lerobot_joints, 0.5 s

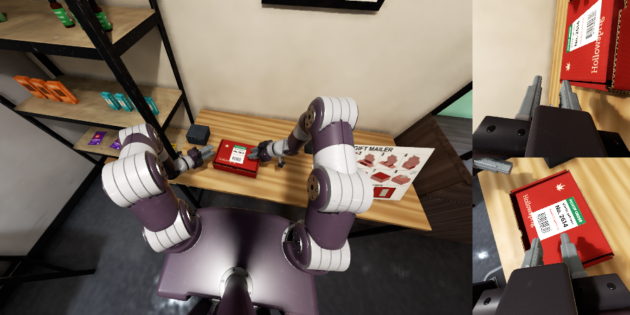R joints -4 36 25 105 -82 -41 21, 463 -16 156, 24 67 -71, 94 -33 0, 30. L joints 32 26 71 79 -72 -75 -82, 460 200 152, 75 -61 -24, -24 9 -97, 30. Torso joints 766. Base. Camera 11 9 828, 53 7 -85, 12 -99 0
{"right_j1.pos": -3.9, "right_j2.pos": 35.7, "right_j3.pos": 24.6, "right_j4.pos": 105.0, "right_j5.pos": -81.8, "right_j6.pos": -41.2, "right_j7.pos": 20.5, "right_grip.pos": 32, "left_j1.pos": 32.4, "left_j2.pos": 26.5, "left_j3.pos": 71.3, "left_j4.pos": 78.9, "left_j5.pos": -72.3, "left_j6.pos": -74.9, "left_j7.pos": -81.8, "left_grip.pos": 32, "t1.pos": 766.2, "forward.pos": 0.0, "left.pos": 0.0, "turn_left.pos": 0.0}

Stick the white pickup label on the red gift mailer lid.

{"right_j1.pos": 5.6, "right_j2.pos": 31.7, "right_j3.pos": 22.4, "right_j4.pos": 109.3, "right_j5.pos": -91.3, "right_j6.pos": -43.1, "right_j7.pos": 23.5, "right_grip.pos": 32, "left_j1.pos": 32.3, "left_j2.pos": 26.5, "left_j3.pos": 71.4, "left_j4.pos": 78.9, "left_j5.pos": -72.1, "left_j6.pos": -74.9, "left_j7.pos": -81.9, "left_grip.pos": 32, "t1.pos": 766.2, "forward.pos": 0.0, "left.pos": 0.0, "turn_left.pos": 0.0}
